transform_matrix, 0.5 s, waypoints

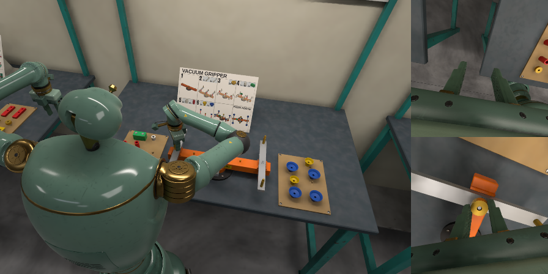R 416 -134 117, 0 0 -100, 85 53 0, 29. L 391 403 242, 0 0 -100, -1 -100 0, 45. Base. Camera -360 -377 1019, 69 10 -72, 17 -99 3
right matrix: -0.527 0.850 0.000 0.416 0.850 0.527 -0.003 -0.134 -0.002 -0.001 -1.000 0.117; gripper: 0.029
left matrix: 1.000 -0.012 0.003 0.391 -0.012 -1.000 -0.003 0.403 0.003 0.003 -1.000 0.242; gripper: 0.045
base: 0.000 0.000 0.000

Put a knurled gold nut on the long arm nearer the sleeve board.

right matrix: 0.330 0.944 0.003 0.416 0.944 -0.330 -0.004 -0.135 -0.003 0.004 -1.000 0.117; gripper: 0.044
left matrix: 1.000 -0.011 0.004 0.391 -0.011 -1.000 -0.004 0.402 0.004 0.004 -1.000 0.242
base: 0.000 0.000 0.001
